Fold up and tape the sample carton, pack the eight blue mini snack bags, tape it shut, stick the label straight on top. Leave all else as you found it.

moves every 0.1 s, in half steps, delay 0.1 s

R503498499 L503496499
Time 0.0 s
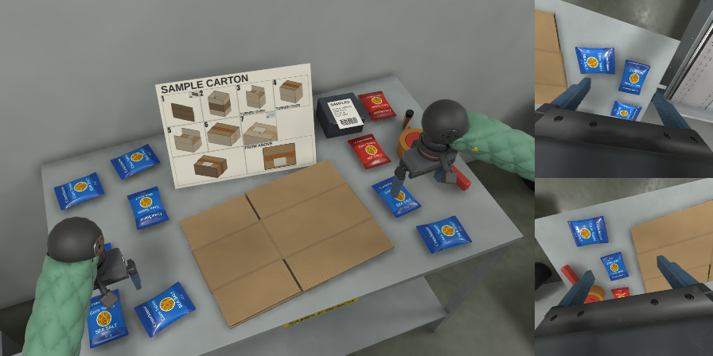C552 R590724414502600499408501460110e705721400 L424730348499600499409498459110e417726233

L503496499
hold
Re494500501 Le502498508
R502498497
Re498492499 Le501488503
R504502498e500492500 L502500497e502486501
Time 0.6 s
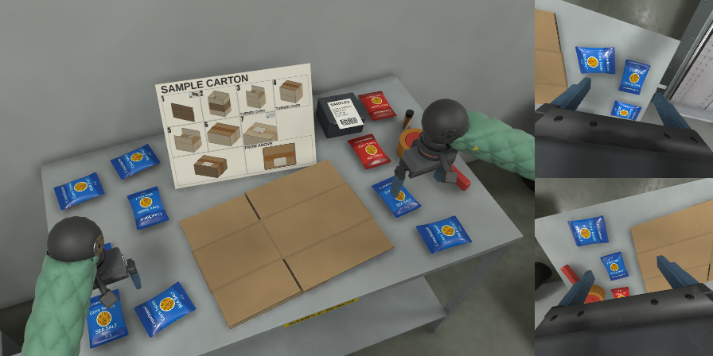C552 R590724414502600499408501460110e705719400 L424730348499600499409498459110e417725232

Re501488498 Le502480501
Re499490497 Le502482501
Re499486497 Le502478501
Re501484498 L503498499e502476501
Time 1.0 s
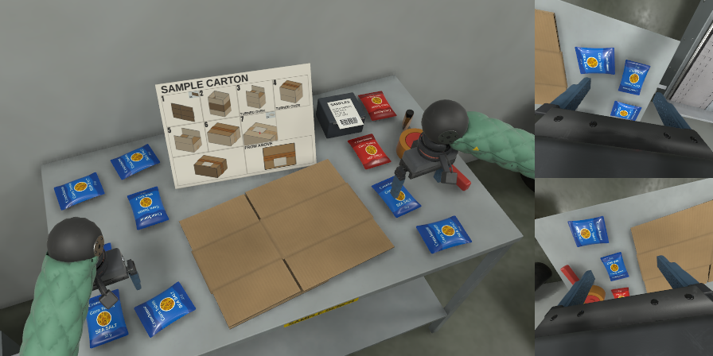C552 R590724414502600499408501460110e707716399 L424730348499600499409498459110e417719229

Re501484498 Le502478504
Re501482498 Le502476504
Re499482497 Le502474501
Re499484497 Le502474501
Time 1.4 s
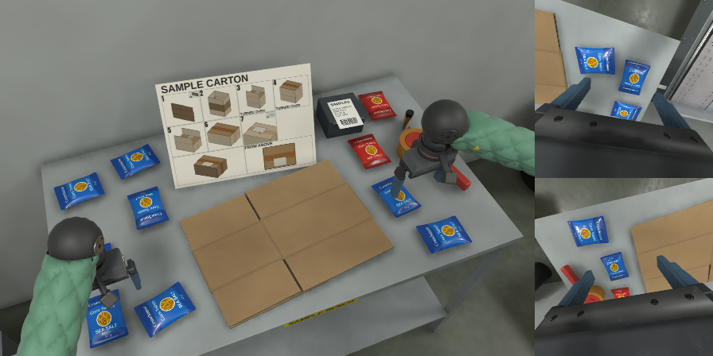C552 R590724414502600499408501460110e709711398 L424730348499600499409498459110e417713227

Re499484497 Le502476504
Re499484497 Le502478504
Re499482497 Le502476504
Re498482496 Le502476504
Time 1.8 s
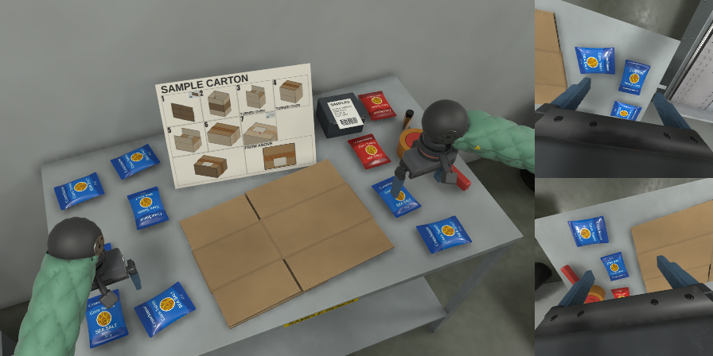C552 R590724414502600499408501460110e710707397 L424730348499600499409498459110e417707225

Re498480496 Le502472504
Re498478496 Le502472504
Re498480496 Le503472507
Re498476496 Le503472507
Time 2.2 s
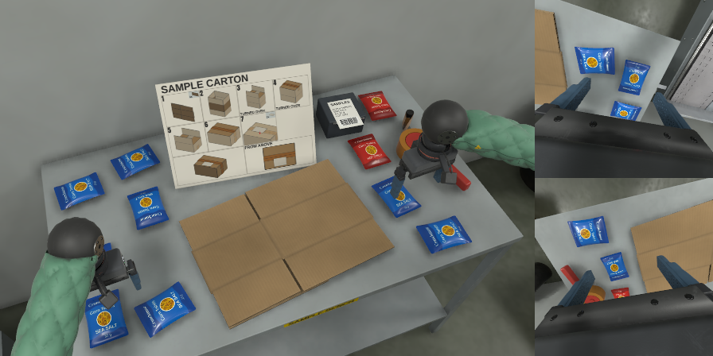C552 R590724414502600499408501460110e711702395 L424730348499600499409498459110e418700224

Re498478496 Le503474507
Re497484498 L503494499e502480508
R503496499e496490499 Le502486511
Re493492500 Le502492511
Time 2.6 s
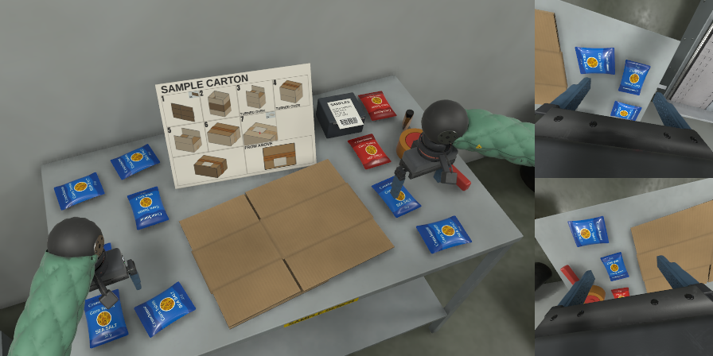C552 R590724414502600499408501460110e713698394 L424730348499600499409498459110e418694222

hold
Re493496500 Le501498513
hold
hold
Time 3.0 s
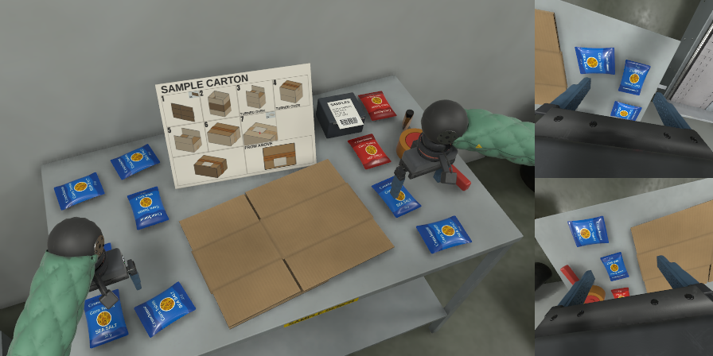C552 R590724414502600499408501460110e713696394 L424730348499600499409498459110e418692222

hold
hold
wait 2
R495504504499500502500 L508502506
R488512511499498504494 L514510515
